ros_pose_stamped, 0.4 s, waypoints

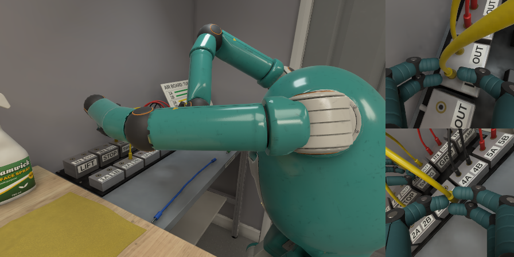R 468 -45 978, 66 -50 -56, -74 -54 -39, 1, tips 0 -9 130, 12 12 131, -12 5 130. L 684 -65 934, 22 -68 -70, -96 -3 -27, 19, tips 0 18 129, 12 -20 131, -12 -17 131. Base. Camera 178 650 1262, 24 -91 -33, -96 -26 3
right_pose: {position: {x: 0.4682, y: -0.0449, z: 0.9776}, orientation: {x: 0.744, y: -0.476, z: 0.468, w: 0.039}}
right_gripper: {position: 0.0005}
right_thumb: {thumb_x: 0.0000, thumb_y: -0.0094, thumb_z: 0.1297}
right_index: {index_x: 0.0115, index_y: 0.0117, index_z: 0.1315}
right_middle: {middle_x: -0.0115, middle_y: 0.0047, middle_z: 0.1300}
left_pose: {position: {x: 0.6839, y: -0.0651, z: 0.9343}, orientation: {x: 0.626, y: -0.677, z: 0.351, w: 0.164}}
left_gripper: {position: 0.0189}
left_thumb: {thumb_x: 0.0000, thumb_y: 0.0178, thumb_z: 0.1294}
left_index: {index_x: 0.0115, index_y: -0.0196, index_z: 0.1310}
left_middle: {middle_x: -0.0115, middle_y: -0.0168, middle_z: 0.1307}
base: {forward: 0.0000, left: 0.0000, turn_left: 0.000}

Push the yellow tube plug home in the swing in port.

right_pose: {position: {x: 0.4801, y: -0.0304, z: 0.9743}, orientation: {x: 0.746, y: -0.475, z: 0.465, w: 0.042}}
right_gripper: {position: 0.0000}
right_thumb: {thumb_x: 0.0000, thumb_y: -0.0003, thumb_z: 0.1236}
right_index: {index_x: 0.0115, index_y: -0.0071, index_z: 0.1164}
right_middle: {middle_x: -0.0115, middle_y: 0.0105, middle_z: 0.1340}
left_pose: {position: {x: 0.6642, y: -0.0027, z: 0.9635}, orientation: {x: 0.626, y: -0.677, z: 0.350, w: 0.165}}
left_gripper: {position: 0.0161}
left_thumb: {thumb_x: 0.0000, thumb_y: 0.0177, thumb_z: 0.1294}
left_index: {index_x: 0.0115, index_y: -0.0158, index_z: 0.1309}
left_middle: {middle_x: -0.0115, middle_y: -0.0157, middle_z: 0.1306}
base: {forward: -0.0001, left: -0.0001, turn_left: -0.001}
